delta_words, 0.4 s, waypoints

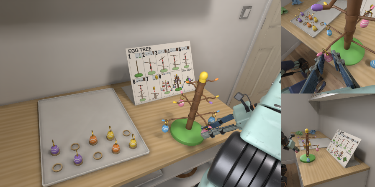R 306 552 564, -71 69 16, 23 1 97, 27. Base. Camera 1424, 4 57 82, 100 -7 0

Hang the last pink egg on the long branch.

R down 1 away 1 tipaway 0 close 10 B500500500
